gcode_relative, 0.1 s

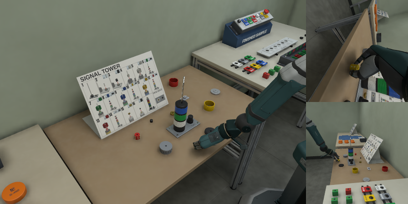R 446 -315 16, 0 -57 -82, 100 -1 0, 11, tips 16 28 124, 16 64 126, 6 43 75. Base. Camera 954 272 827, -34 -72 -61, -91 42 1

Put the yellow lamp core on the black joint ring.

G91 G1 X0.0 Y0.0 Z0.0 A0.0 B0.0 C0.0 S0.0
M100 (thumb) 0.0 2.8 -0.9
M100 (index) 0.4 -3.1 -1.3
M100 (middle) 0.1 -0.2 -1.5
